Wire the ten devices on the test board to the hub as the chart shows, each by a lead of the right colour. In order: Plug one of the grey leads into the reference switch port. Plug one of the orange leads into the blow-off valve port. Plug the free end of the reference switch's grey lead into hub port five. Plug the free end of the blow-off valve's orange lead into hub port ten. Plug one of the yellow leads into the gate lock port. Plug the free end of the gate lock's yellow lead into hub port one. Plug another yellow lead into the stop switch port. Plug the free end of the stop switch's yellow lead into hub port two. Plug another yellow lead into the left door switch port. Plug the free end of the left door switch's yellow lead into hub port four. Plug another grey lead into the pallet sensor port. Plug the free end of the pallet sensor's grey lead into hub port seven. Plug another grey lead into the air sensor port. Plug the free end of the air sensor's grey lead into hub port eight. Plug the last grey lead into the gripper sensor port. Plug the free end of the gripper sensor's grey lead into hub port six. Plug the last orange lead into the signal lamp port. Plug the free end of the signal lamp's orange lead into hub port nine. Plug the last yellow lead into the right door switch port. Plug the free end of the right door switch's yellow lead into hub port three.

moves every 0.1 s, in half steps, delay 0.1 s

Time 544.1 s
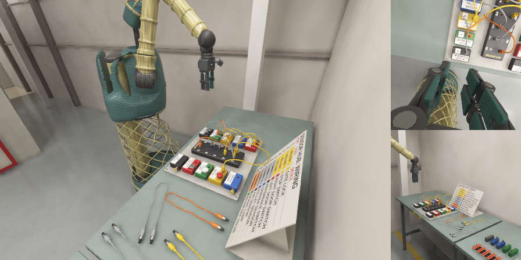C532 R517580504500600499446499416031e444456573

B481498580
B480498583
R500498502 B480498583
B479498585
B479498586
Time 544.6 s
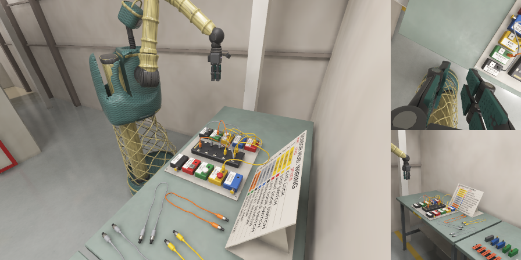C532 R531580542500600499472499404031e442456585

B479498585
B479498585
B479498585
R498500500 B480498583
B480498582
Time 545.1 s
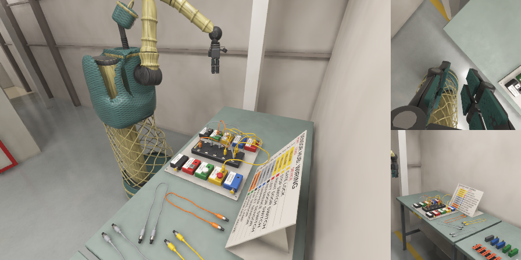C532 R532580587500600499504499400031e434456600

B481498580
B481498577
B482498574
B483498570
B484498567
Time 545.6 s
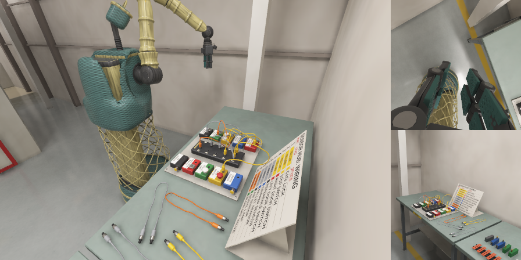C532 R519580630500600499535499406031e421456613

B485498563
R500500498 B486499558
B487499552
B488499549
B490499544
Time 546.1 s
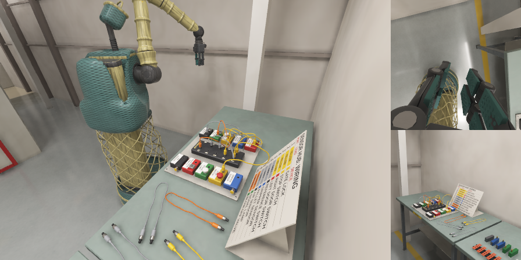C532 R504580655501600500554499416031e411456617

R500500500 B491499538
B493499532
B494499526
R500498498 B495499520
R500498498 B497499513
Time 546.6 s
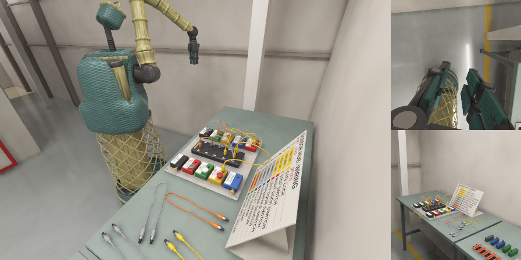C532 R494580667501600500563499422031e406455619

B499499507
R502500500 B497499503
B489499502
B479499500
B468499495
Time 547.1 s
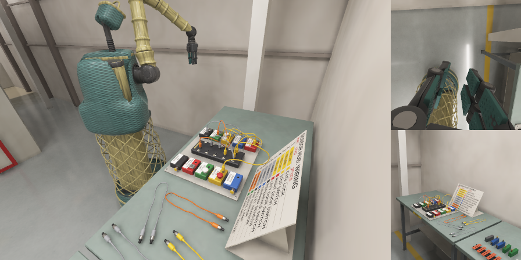C532 R491580666500600499565499424031e404455615

B458500492
B449500492
B443500493
B437501493
B433501494
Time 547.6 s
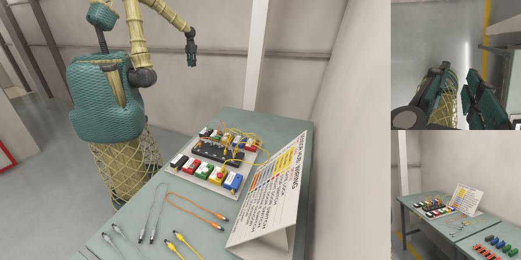C532 R490580641501600500565499424031e403455594

B432501496
B433501496
B436501496
B440501497
B446501498
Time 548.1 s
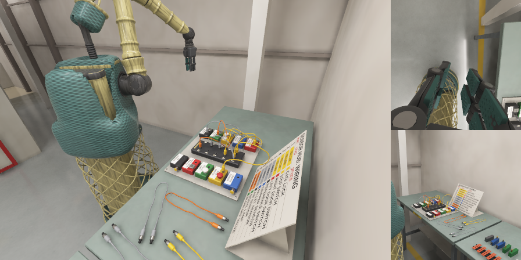C532 R488580605501600500564499424031e401455559

B455501499
B464501500
B474501500
B485501501
B495501500
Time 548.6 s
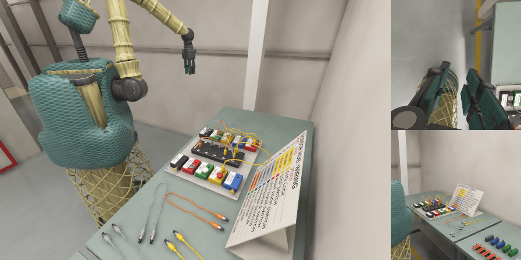C532 R487580584501600500564500423031e400455536

B498501496
B495501489
B492501481
B490502473
R500500496 B487502466
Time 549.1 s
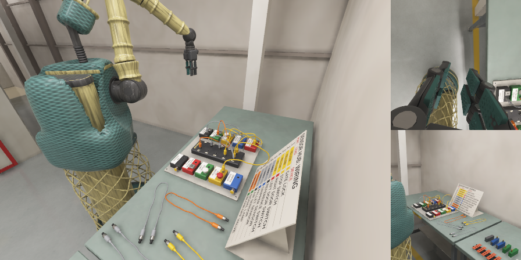C532 R491579575501600500561499420031e401455531

B484502460
B482502455
R500498496 B479502448
B477503443
B474503438
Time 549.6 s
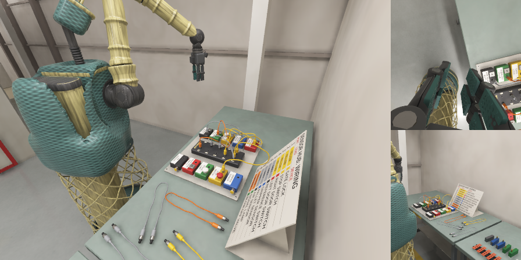C532 R505580534500600500543499410031e408455508

B473503435
R498498498 B471503431
B470503427
R498498498 B469503425
B468503422
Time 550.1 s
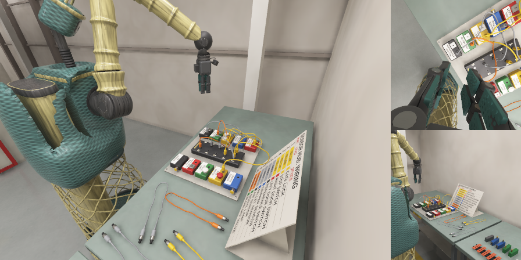C532 R508580474500600500516500401031e408455476

B467503421
B467503420
B467503420
B468503421
B468503421
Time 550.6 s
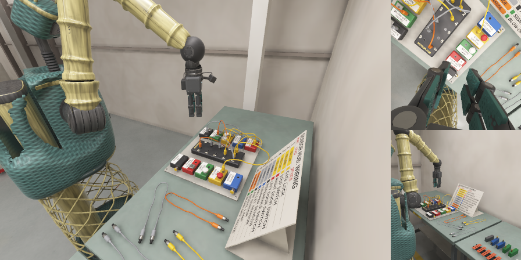C532 R492580408500600500485500401031e397455441

B469503424
B470503427
B471503430
B472503434
B473502438
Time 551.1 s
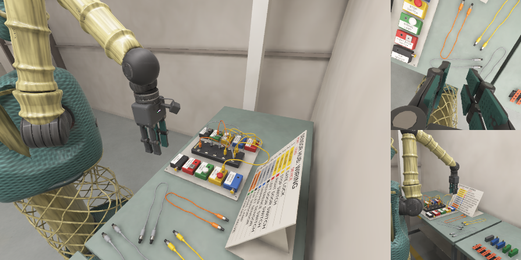C532 R463580359500600500459500409031e382455418

B476502444
B478502448
R502500504 B480502453
B482501459
B485501465
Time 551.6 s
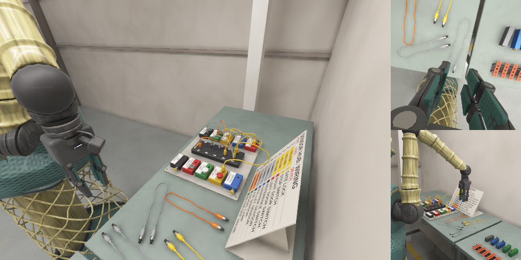C532 R429580325500600500440500420031e363455400

R502500504 B488501470
R504500504 B490501476
B493501483
R502498504 B496501489
hold
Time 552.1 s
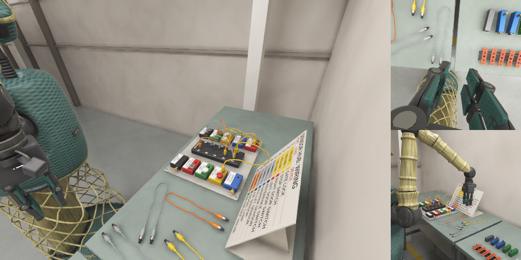C532 R413580314500600500433500426031e352455394

R502500502
hold
hold
hold
hold
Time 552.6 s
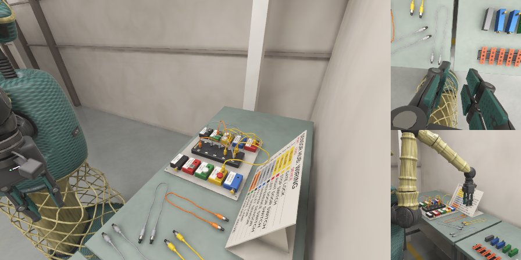C532 R413580314500600499433500426031e352455394

hold
R514512505504486506500e538510502 B500500500
R531524508509470511500e576522503
R545534509511462515500e588530496
R547538511511458519500e575526477
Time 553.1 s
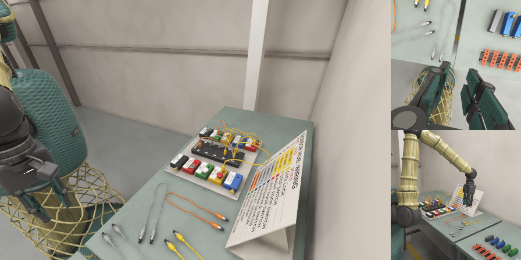C532 R417583315494600503444499417031e360458394

R543538513509454521500e564522466
R543536515509452521500e562524466
R545538517507452522500e565528478
R545538519506452524500
R543538521502450524500
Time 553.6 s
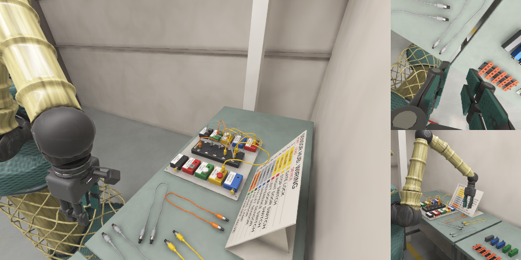C532 R429593318472596504484499401031e379465387

R541538521500450524500
R540538524497452522500
R538540526495452522500
R536540526493452522500e548540531
R534540526491452523503e545540539
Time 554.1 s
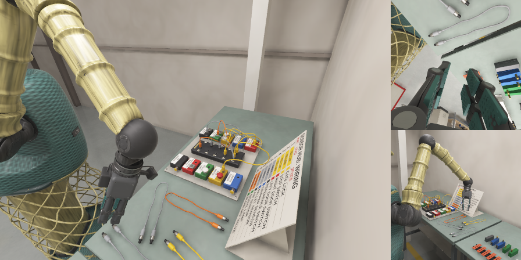C532 R442605325451586482534500406031e398477392

R532540526489450521500
R530542530487450521506
R528542530485452519500
R524544529483452517504e524542569
R520546527481450515500e517532549
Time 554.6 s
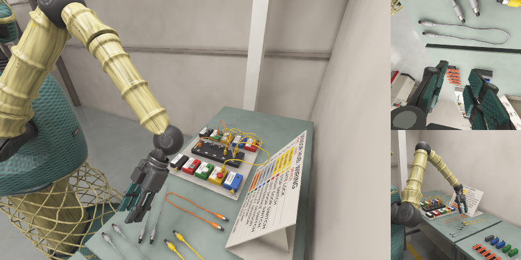C532 R449615332450573453569500428040e407488406

R520548527481450513504e515528539
R518548527479450511500e515530539
R516546525479454509500e514530537
R509530515488472505500e510514505
R502512506496490500500e506492468
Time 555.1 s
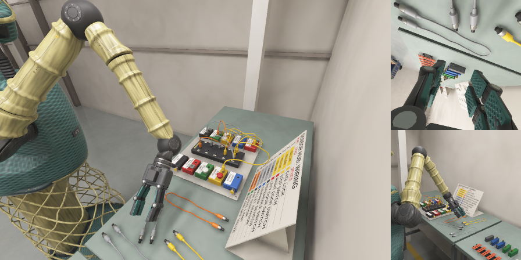C532 R454628339470556423593500464046e412496417

Re503480446
Re502480440
Re502482438
Re502486438
Re504488436
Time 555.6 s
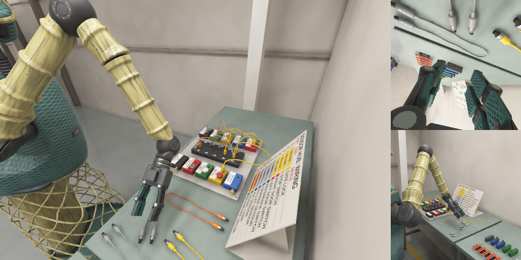C532 R455629339472556422594499465046e413493405

Re504490436
Re502492434
R500508504498492502504e507502459
R505528510488476505500e520524525
R507546516482466505500
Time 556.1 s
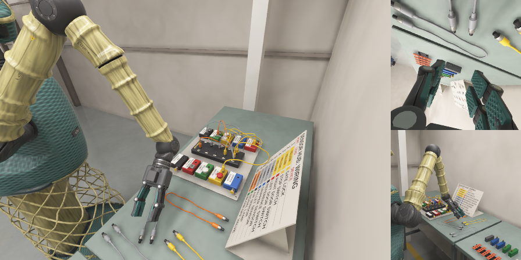C532 R455630339474555420595500469050e414491389

R505554518484468503500
R501542512488476501500
R498524502
R498508500500496500500
hold
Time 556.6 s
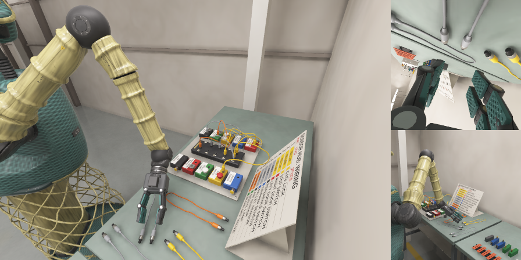C532 R456640341491545411599500489050e420502406

hold
R500526502498498500477
R500554502498496500500e531546516
R500558502498496500500e533548512
R500544500
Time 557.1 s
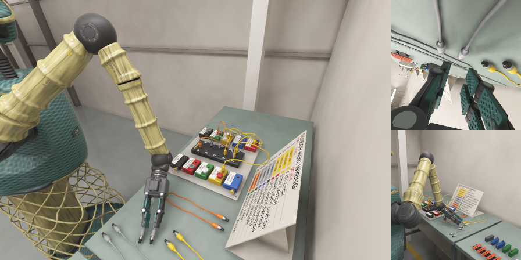C532 R456649342493544411600500492027e425509408

R498530500
R498520500
R500512500
hold
hold
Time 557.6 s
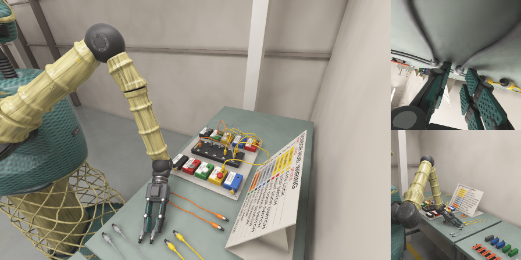C532 R456654342493544410600499492027e428513409

R500502500502500500490
R500502500502500500490
R500502500500500500490
R500502500500500500483
hold
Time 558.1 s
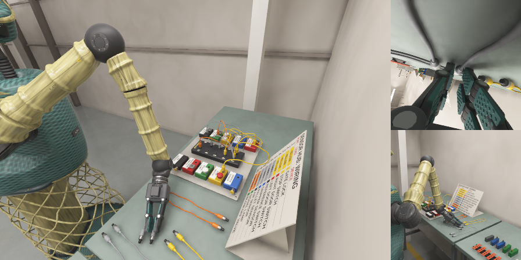C532 R456654342493544410600500492014e428513409

hold
hold
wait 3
R502480500504502500500
R504456504510506499500
R509436521520514497500e460420432
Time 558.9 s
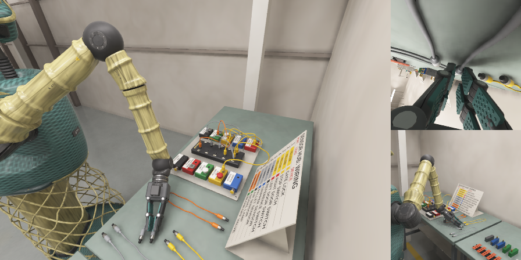C532 R456651342492546411600500491014e427512409

R515430545528522496500e450412409
R522434563536528494500e449422399
R525444573540532491500e455438399
R525454577539534489500e464454404
R523462575539534487500e468466410
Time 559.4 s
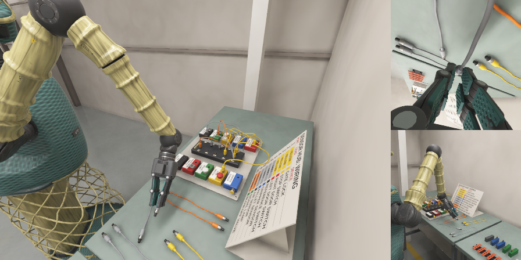C532 R461633358477572435594499466014e413489382

R521466575539534483500e469472416
R519470573537532482500e469476422
R515476573537532480500
R513480573537534478500
R511484573534534474500
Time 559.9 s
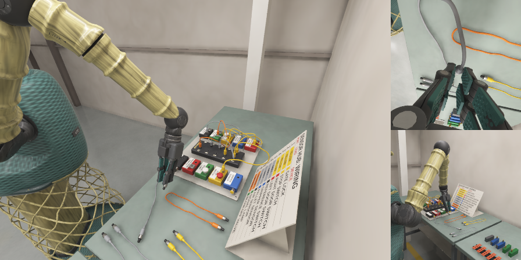C532 R466626378478593470579499439014e404483364

R511486573532534472500
R507490576532532472500
R507494580530532470500
R505500580528534466500
R505502584526534464500
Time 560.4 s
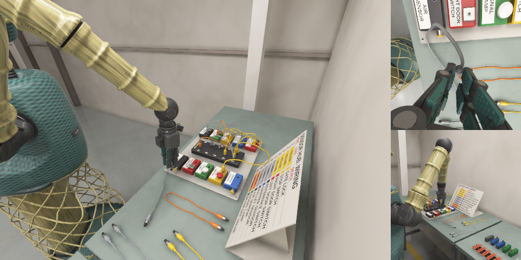C532 R469624396498600497560499420014e398479360

R504506588524532464500
R506510590520532465500
R507520584516530465500
R507524580514526469500
R508530568510522473500
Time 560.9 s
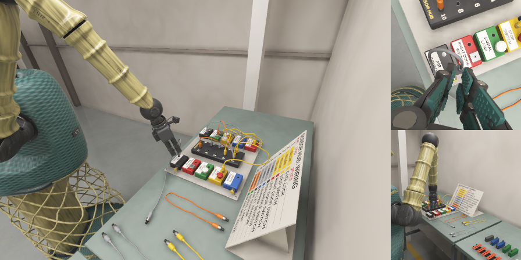C532 R471627418531594511535499406014e392472382

R509536552507516482500
R510538533503510488500
R507538516
R502526504
R500512500
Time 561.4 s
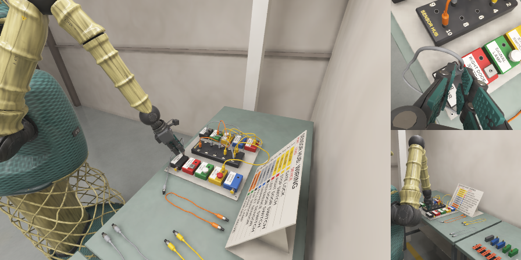C532 R473636429543589511525500403014e393477410

hold
hold
hold
R498502500
R498506498502500502500
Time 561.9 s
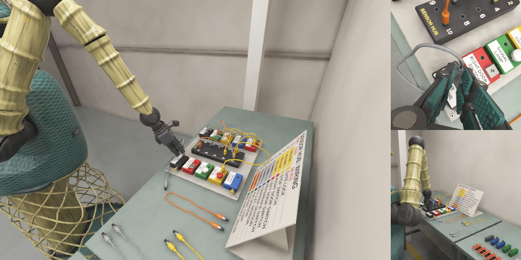C532 R473637429543589511525500403014e394478411

R498508498
R500510498
R500510500
R500510502
R500510500
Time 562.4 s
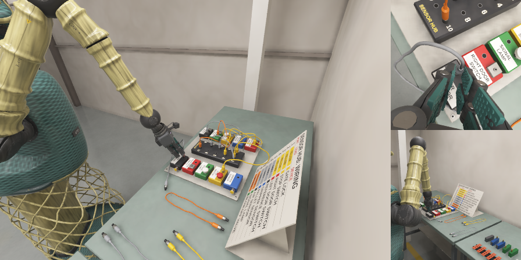C532 R473640428543590512525501403014e397480410

R500510500
R500512500
R500516500
R500518500
R498520500
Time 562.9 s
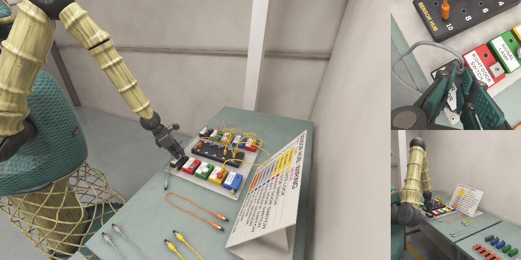C532 R473642428544589512525501403014e398481411

R498522500e511514513
R500522500
R500500500500500502500
hold
hold
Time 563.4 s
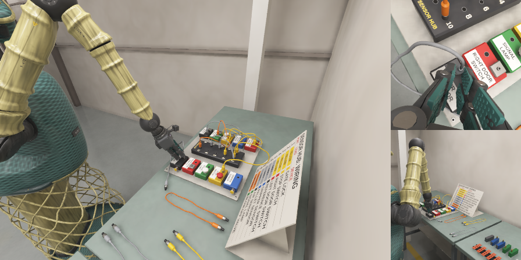C532 R473643428543589512525501403014e398482412

hold
R500500502498500500500
hold
R498502502
R498504502500500502500
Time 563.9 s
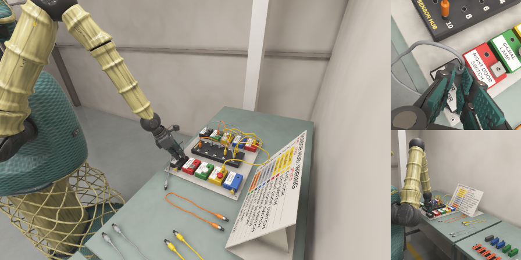C532 R473643428544589512525501403014e398482413

R498506502
hold
R498508500
hold
hold
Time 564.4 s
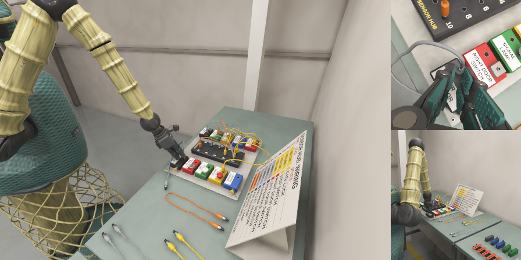C532 R473643428544589512525501403014e398482414

R500500500500500500500
hold
hold
hold
R500500500500500500511
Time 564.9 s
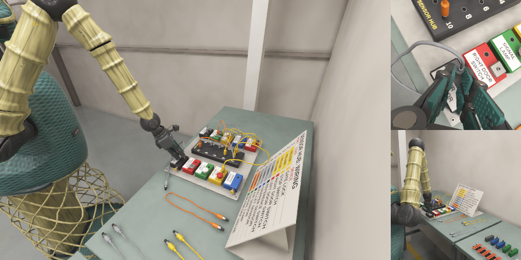C532 R473643428544589512525501403014e398482413

hold
hold
hold
R498496500
R486474497500500502500
R470444494
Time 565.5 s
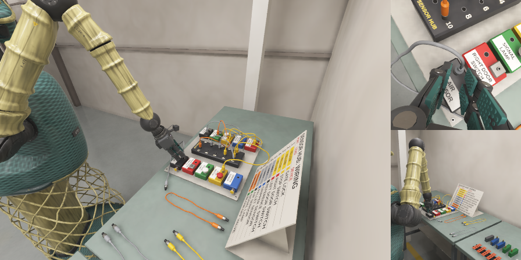C532 R473643428544589512525501403025e398482413

R457418489500498502500
R455406487498496504500
R465410488495486514500
R475420490492474525500e467464360
R483426487488466533500e492484344
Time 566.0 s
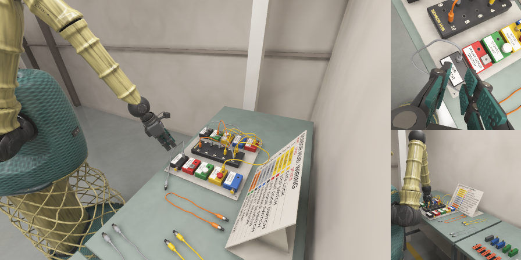C532 R463622426539591512529500404025e381467397

R485428485484462535500e506502351
R489432479480462535500e514514381
R490440471478460533500e519518419
R494456462476460534500
R497472454472460532505
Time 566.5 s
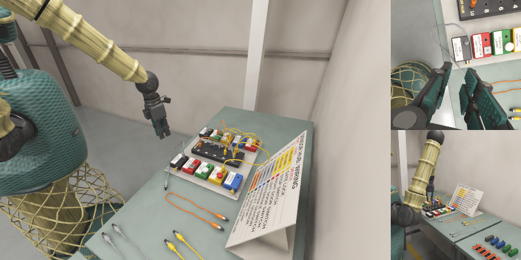C532 R459604420507600505559500419025e381467365

R501494450470460530500
R505516452468460526507
R507534455465460524500
R508546461463460522505
R508556467463460518500
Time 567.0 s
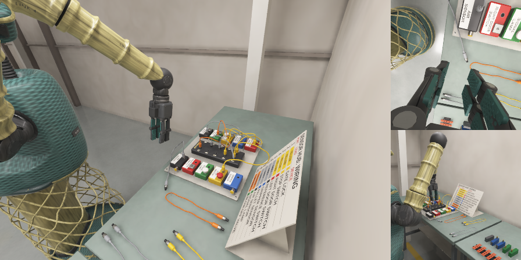C532 R459604406484595473586500449038e394474371

R506564472461460515505
R502570476461460513500e549540603
R501574480459460511505e545546611
R499580482458462507500
R497586486460462503500
